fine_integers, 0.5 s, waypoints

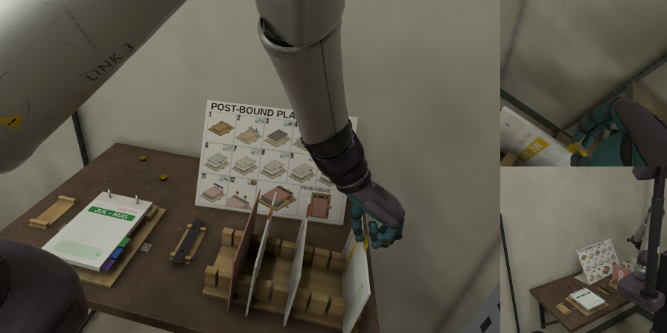R 406 -473 179, 0 -3 -100, -8 -100 3, 12, tips 15 33 124, 24 60 125, 6 61 125, -10 40 66, -21 39 59. Base. Camera -56 -287 592, 84 9 -53, 15 -99 7
40597,-47278,17924,31117,-1244,-33,1224,1461,3323,12420,2375,6042,12512,615,6054,12544,-1012,4032,6581,-2131,3944,5939,0,0,0

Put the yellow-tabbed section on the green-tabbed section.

40609,-47226,15501,31113,-1229,-26,1214,1449,3341,12415,2439,6074,12501,643,6044,12506,-1015,4040,6553,-2096,3944,5955,4,-18,-4
